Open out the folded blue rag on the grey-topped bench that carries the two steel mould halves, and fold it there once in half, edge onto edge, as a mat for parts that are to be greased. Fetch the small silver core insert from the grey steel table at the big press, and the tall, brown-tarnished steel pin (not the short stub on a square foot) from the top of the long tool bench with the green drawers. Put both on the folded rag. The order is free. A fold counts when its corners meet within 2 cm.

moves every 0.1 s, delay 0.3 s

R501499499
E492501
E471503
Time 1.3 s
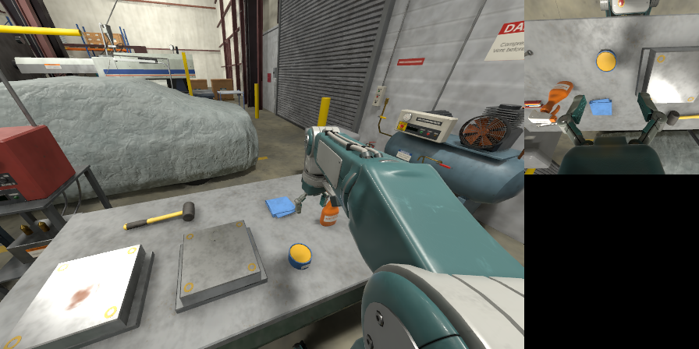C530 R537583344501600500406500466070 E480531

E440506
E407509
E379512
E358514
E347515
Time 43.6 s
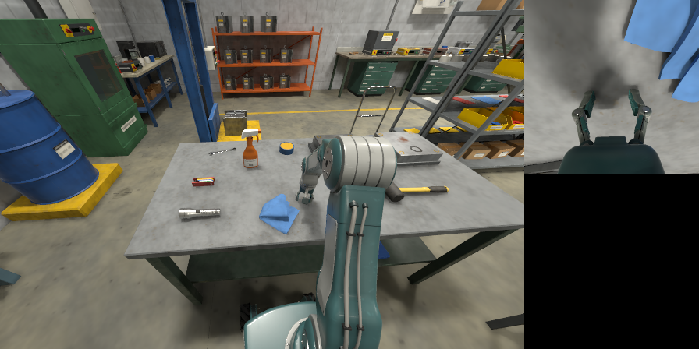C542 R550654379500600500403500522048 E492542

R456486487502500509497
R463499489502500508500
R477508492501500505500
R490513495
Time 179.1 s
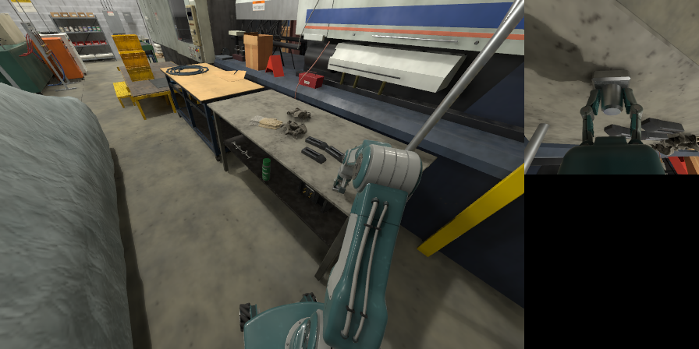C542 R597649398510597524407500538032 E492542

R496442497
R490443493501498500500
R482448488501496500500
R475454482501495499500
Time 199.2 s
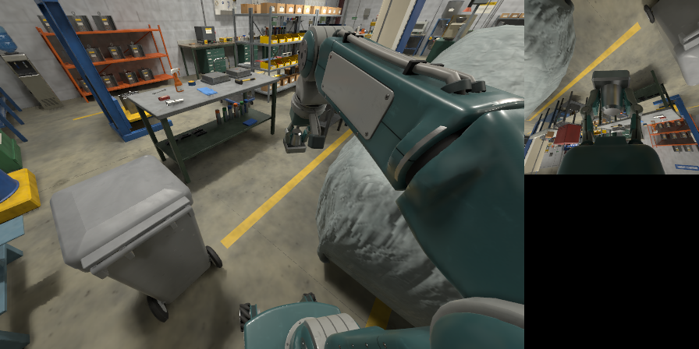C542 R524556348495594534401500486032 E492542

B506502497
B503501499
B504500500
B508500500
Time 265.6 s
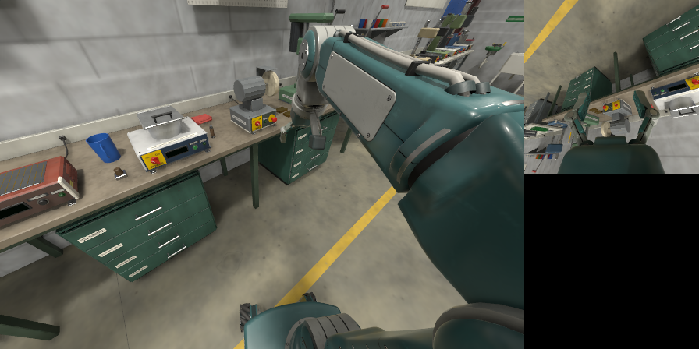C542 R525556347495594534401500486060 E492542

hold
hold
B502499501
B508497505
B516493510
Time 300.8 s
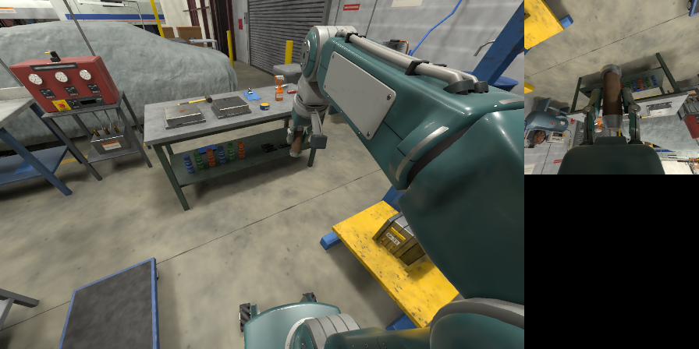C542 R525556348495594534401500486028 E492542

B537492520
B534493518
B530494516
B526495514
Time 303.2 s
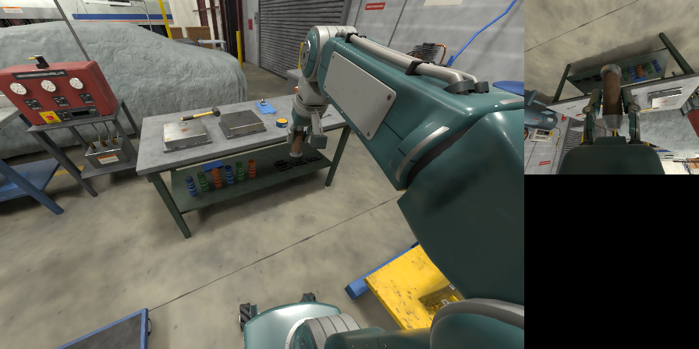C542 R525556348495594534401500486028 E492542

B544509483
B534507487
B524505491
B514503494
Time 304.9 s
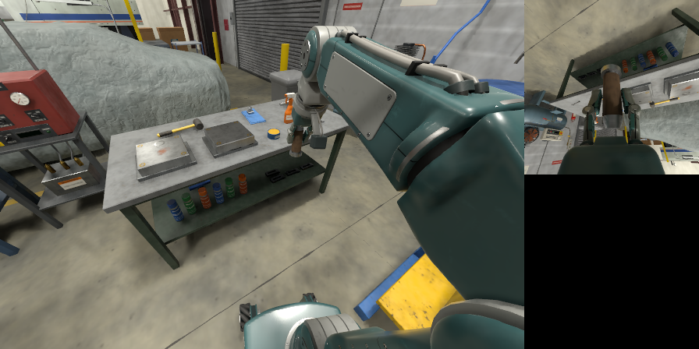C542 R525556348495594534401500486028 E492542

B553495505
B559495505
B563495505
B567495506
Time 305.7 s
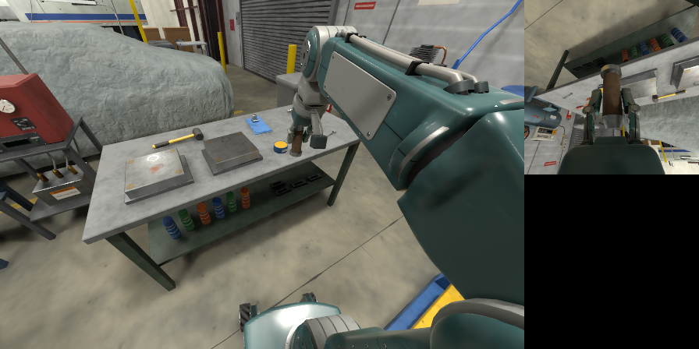C542 R525556348495594534401500486028 E492542

B572494507
B571494506
B569494506
B566495506
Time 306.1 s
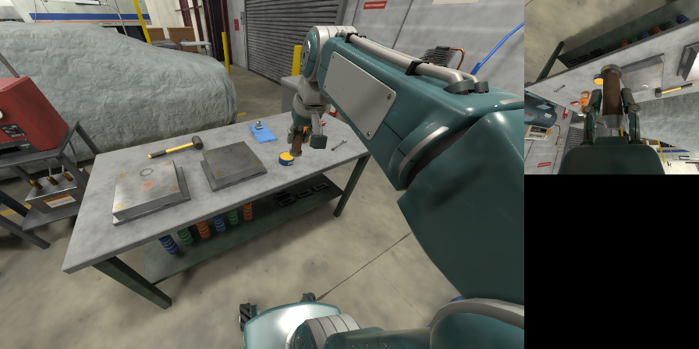C542 R525556348495594534401500486028 E492542

B562495506
B558495505
B553495505
B548496504
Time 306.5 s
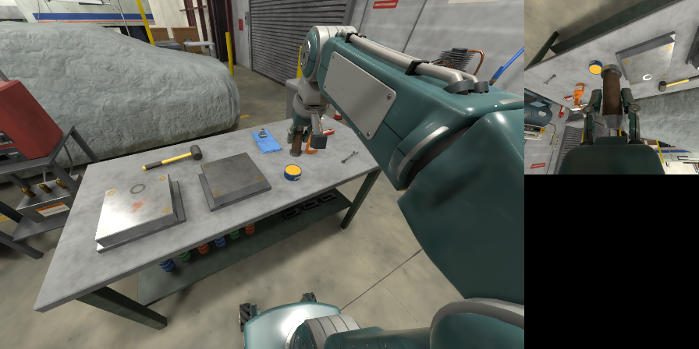C542 R525556348495594534401500486028 E492542

B542497504
B535497503
B528498502
B520498502
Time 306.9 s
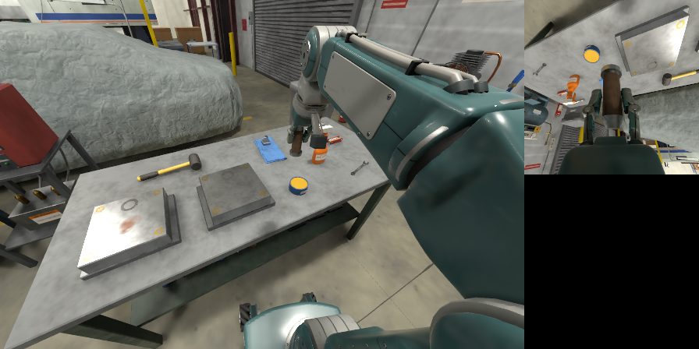C542 R525556348495594534401500486028 E492542

B513499501
B506499501
B505493504
B511481510
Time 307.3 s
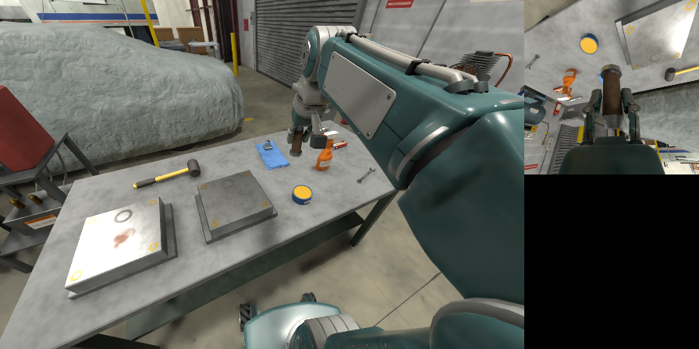C542 R525556348495594534401500486028 E492542

B521467516
B527458520
B528456521
B524462519
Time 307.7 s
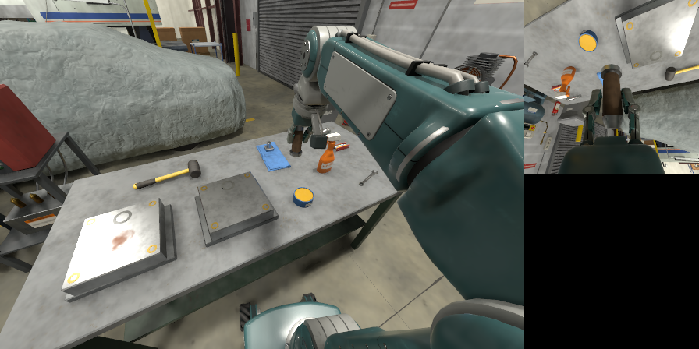C542 R526556348496594534401501486028 E492542

B517474514
B508489507
hold
hold
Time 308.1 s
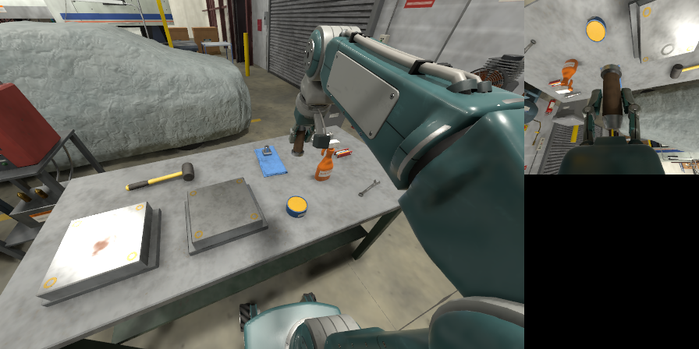C542 R526556348495594534401499486028 E492542

hold
hold
hold
hold
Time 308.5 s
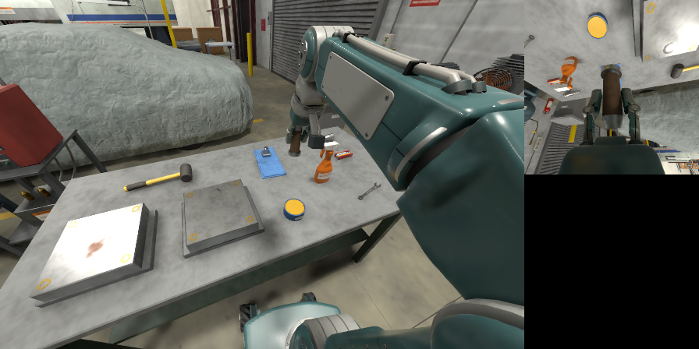C542 R524556348495594534401500486028 E492542

hold
hold
hold
R499509517
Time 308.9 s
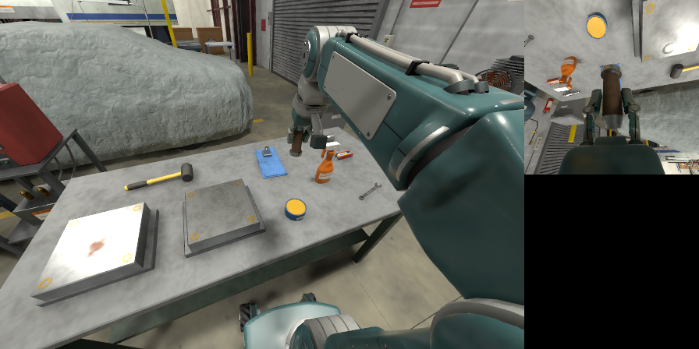C542 R525556348495594534401500486028 E492542

R497521535501500500500
R496528544501501500500
R497526543502501500500
R497525543502500501500
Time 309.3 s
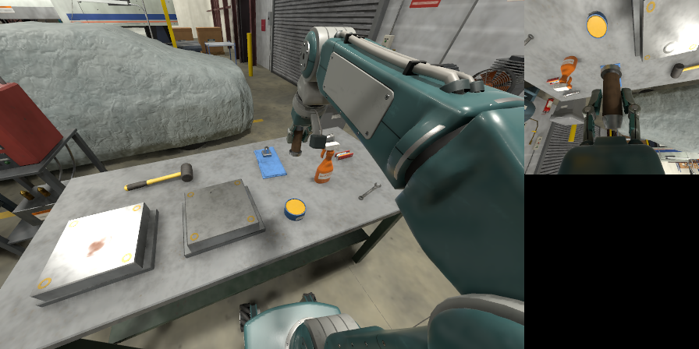C542 R525557351495594534401500486028 E492542

R496525543502500501500
R496525542503500500500
R496526542
R497525543502501500500
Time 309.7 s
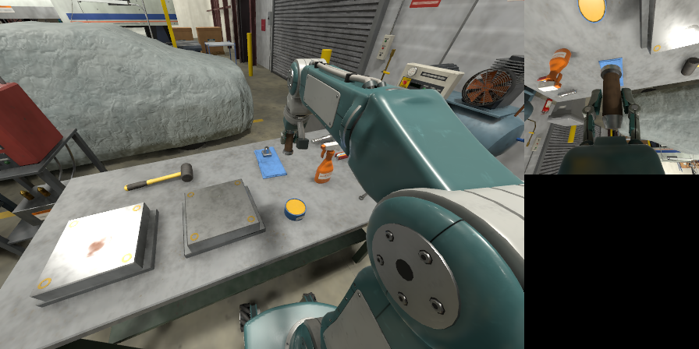C542 R523570370495593535401500487028 E492542

R497525543502501501500
R497525542
R496525543502500500500
R496525543503501500500
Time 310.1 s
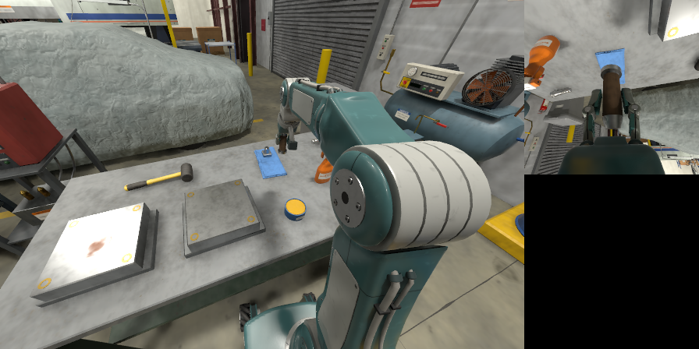C542 R521582389496593537401500487028 E492542

R496525542
R497526541502500501500
R497528540502500500500
R497532536502500500500
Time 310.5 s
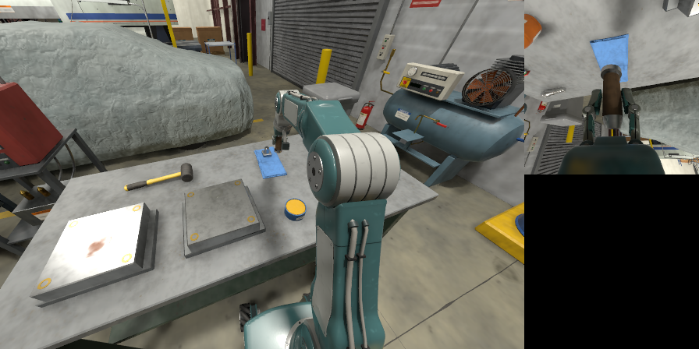C542 R519596410496592539401500489028 E492542

R497537530502500500500
R499542520
R500546510
R500545502
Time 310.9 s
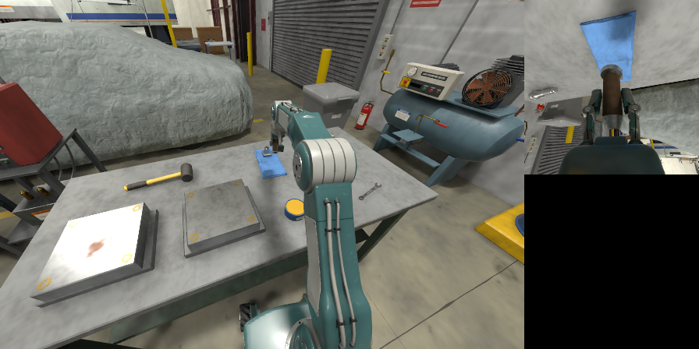C542 R517610426495591541401500488028 E492542

R500540499
R501532498
R501525498
R501515499
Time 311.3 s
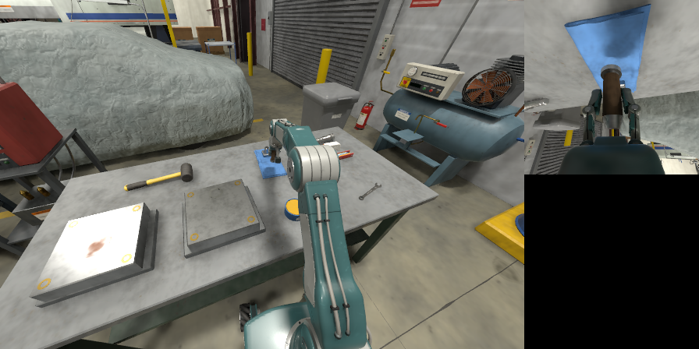C542 R517628431495591542401500489028 E492542

R501507499
R501501499
hold
hold
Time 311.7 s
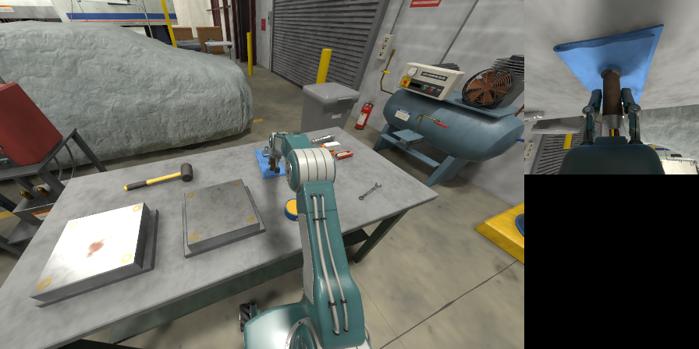C542 R517641430495591542401500488028 E492542

hold
hold
R501498498
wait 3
R501498499500500500510
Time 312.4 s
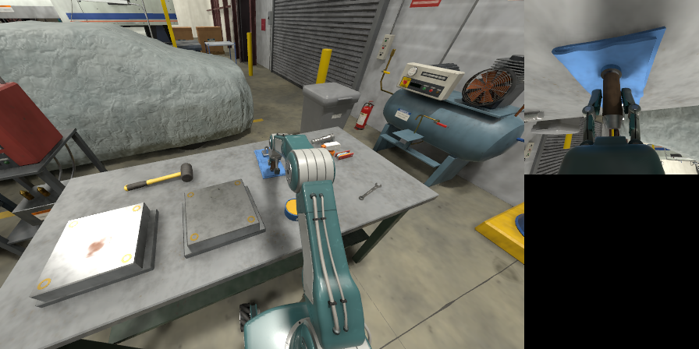C542 R517642430495591542401500488028 E492542

R501498498500500500506
hold
hold
R500499499500500500516
hold
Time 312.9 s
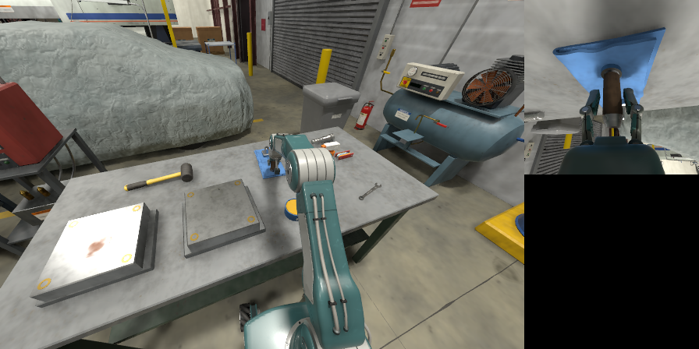C542 R517642430495591542401500488034 E492542

hold
hold
R501498500500500501513
hold
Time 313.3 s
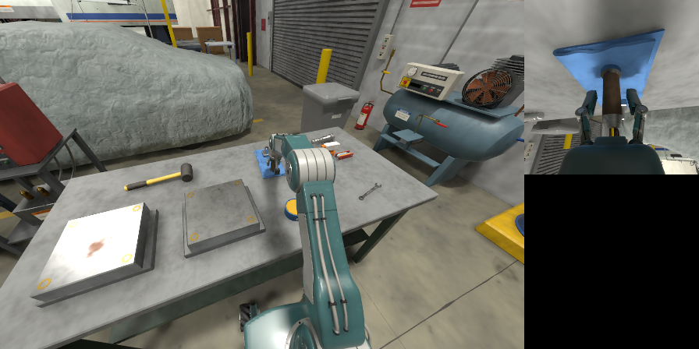C542 R517642430495591542401500488048 E492542

R501499499
hold
R501493496
R502482492
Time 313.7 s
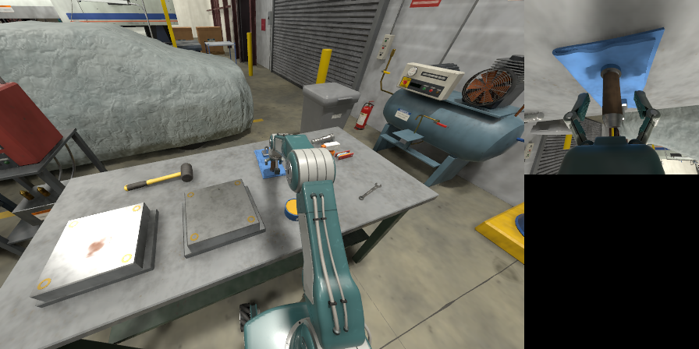C542 R517642430495591542401500488063 E492542

R502474488
R502472487
R502471488
R502467488
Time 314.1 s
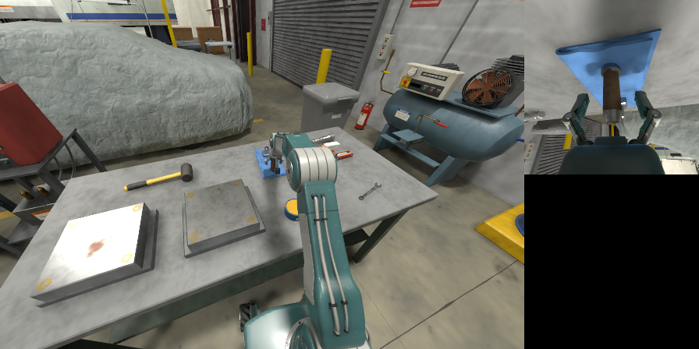C542 R517637428495591542401500488063 E492542

R502463487
R502459486
R502456486
R503455486
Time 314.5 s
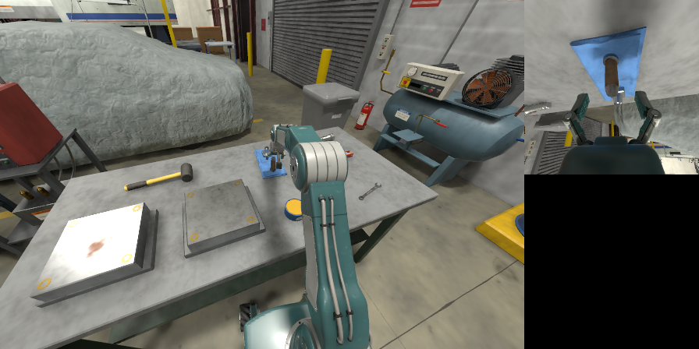C542 R518625423495591542401500488063 E492542

R502465489
R501482494
hold
hold
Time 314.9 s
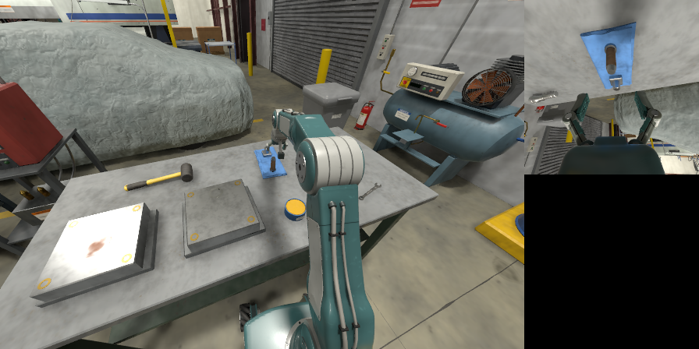C542 R518609418495591542401500488063 E492542

hold
hold
hold
hold
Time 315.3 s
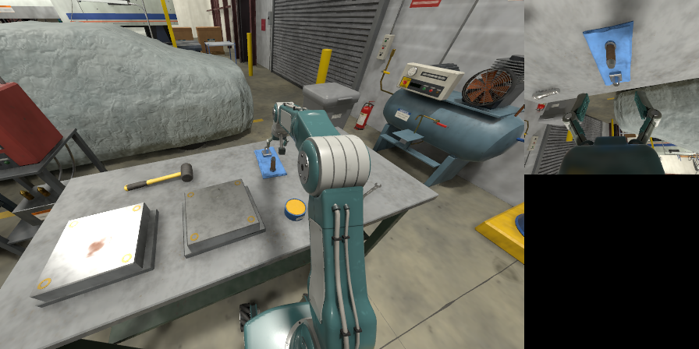C542 R519605417495591542401500488063 E492542

hold
hold
hold
hold
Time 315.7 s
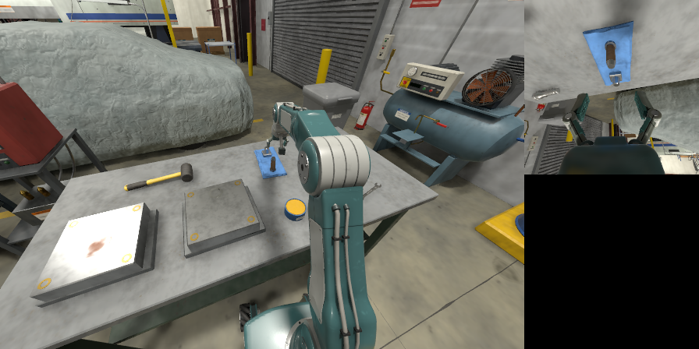C542 R519605417495591542401500488063 E492542

hold
hold
hold
hold
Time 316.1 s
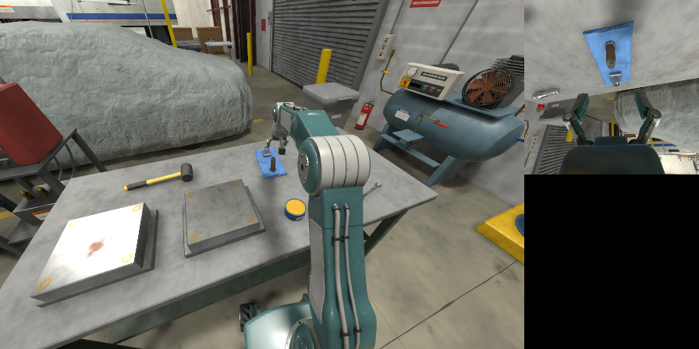C542 R519605417495591542401500488063 E492542

done
